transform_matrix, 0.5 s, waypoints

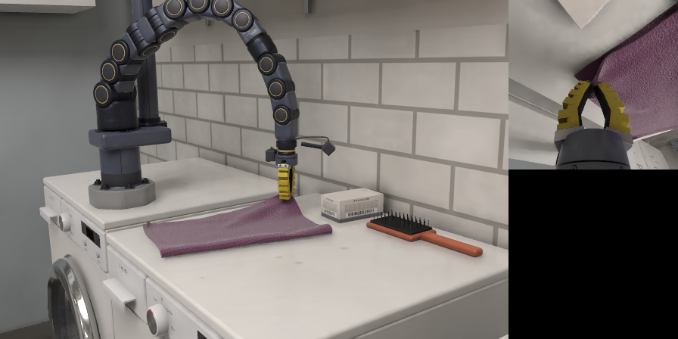R 362 254 57, 0 0 -100, 62 -78 0, 4. Camera 1329 -448 353, -83 53 -20, 54 84 -2
matrix: 0.782 0.624 -0.004 0.362 0.624 -0.782 -0.004 0.254 -0.005 0.001 -1.000 0.057; gripper: 0.004

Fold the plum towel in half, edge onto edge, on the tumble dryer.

matrix: 0.781 0.624 -0.004 0.344 0.624 -0.781 -0.003 0.270 -0.005 0.000 -1.000 0.034; gripper: 0.005
